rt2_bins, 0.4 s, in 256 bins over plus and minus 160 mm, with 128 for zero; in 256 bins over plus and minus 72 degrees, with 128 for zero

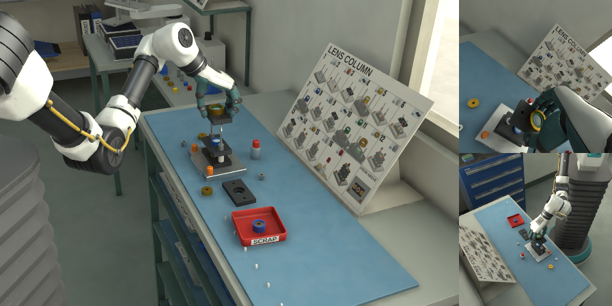R 567 -318 1030, 0 0 -100, 65 -76 0, 45, tips 15 17 124, 21 76 126, 4 76 125, -12 77 122, -28 73 109. Base. Camera -526 -709 1593, 82 27 -51, 31 -95 1

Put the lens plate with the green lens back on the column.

0 128 128 126 128 128 128 175 129 128 128 128 128 128 128 128 128 128 128 128 128 128 128 128 128 128
